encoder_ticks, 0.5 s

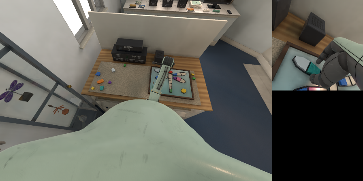R joints 17 26 92 0 -81 0, 712 -177 51, 0 0 -100, 95 -30 0, 21, tips 19 29 149, 19 85 150, 8 54 76, -13 52 67. Torso joints 565. Camera 94 7 746, 47 5 -88, 12 -99 0
2243,2346,3096,2043,1124,2052,21,19,29,149,19,85,150,8,54,76,-13,52,67,565

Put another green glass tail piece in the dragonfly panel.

2181,2365,3125,2131,1072,1847,13,20,35,148,20,79,149,8,52,88,-13,49,79,565
